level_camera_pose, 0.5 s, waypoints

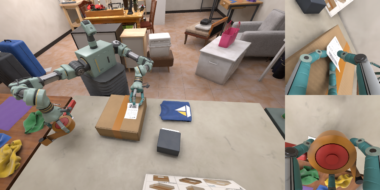R -512 622 401, 0 100 0, -28 1 -96, 100, tips 0 -59 147, 52 27 147, -51 26 147. L -94 632 548, -16 47 -87, -9 -88 -46, 28, tips 0 22 147, 19 -11 147, -19 -11 146. Base. Camera 1561, -5 71 70, 100 7 0
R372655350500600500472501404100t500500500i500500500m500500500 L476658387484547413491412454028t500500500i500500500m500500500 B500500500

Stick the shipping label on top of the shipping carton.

R371655351500600501471500404085t500532496i467476493m533476492 L475658386483547414491412454029i499500500m499499501 B500499506
